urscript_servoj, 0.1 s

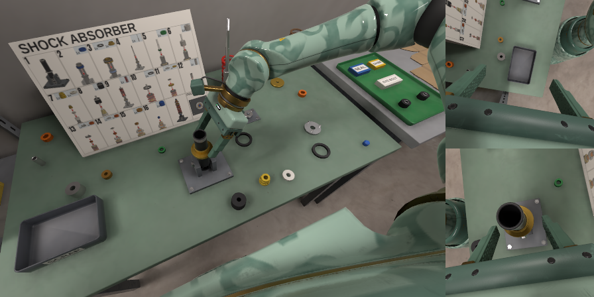R joints 109 46 -117 114 -85 48 -51, 443 -101 139, -4 53 -85, 100 6 -1, 74. L joints 130 72 -96 106 -99 118 -91, 434 324 359, 0 -35 -94, -100 0 0, 110. Torso joints 262. Camera 163 -27 543, 50 -21 -84, -39 -92 0
servoj([1.9027, 0.8043, -2.0337, 1.9975, -1.4809, 0.8423, -0.8891]) # right
rq_move(84) # right
servoj([2.2634, 1.2634, -1.6686, 1.8500, -1.7220, 2.0607, -1.5879]) # left
rq_move(0) # left
set_torso([0.262])

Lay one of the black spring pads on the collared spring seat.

servoj([1.8963, 0.8605, -2.0507, 1.8999, -1.4287, 0.9779, -1.1922]) # right
servoj([2.2630, 1.2626, -1.6689, 1.8489, -1.7222, 2.0605, -1.5883]) # left
